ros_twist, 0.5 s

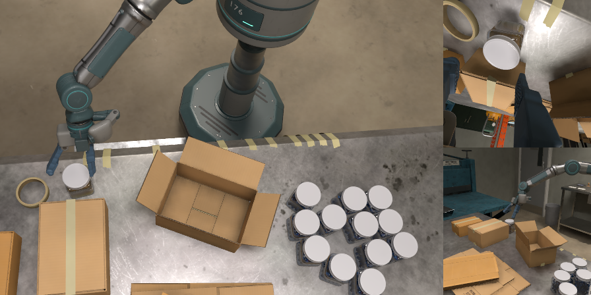R 852 -12 147, 34 36 -87, -73 68 0, 89. Camera 1076 423 1408, -37 -14 -92, -61 79 12

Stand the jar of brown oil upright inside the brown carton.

twist: {linear: {x: -0.002, y: 0.002, z: -0.060}, angular: {x: 0.00, y: 0.00, z: 0.00}}
gripper: {position: 0.089}
